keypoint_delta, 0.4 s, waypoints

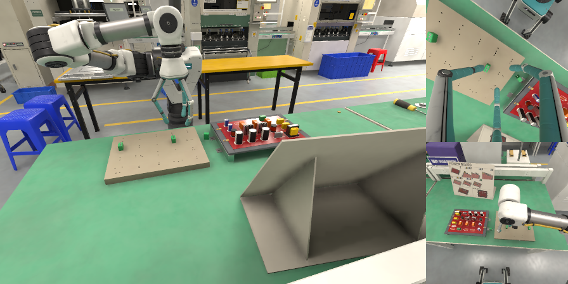R -116 321 670, 2 100 0, 96 -2 29, 68, tips 0 -41 199, 35 21 199, -35 20 199. Base. Camera 398, 0 53 85, 100 0 0

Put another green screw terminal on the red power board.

R328507438489497496498502499t500500500i500500500m499500500 B500500500
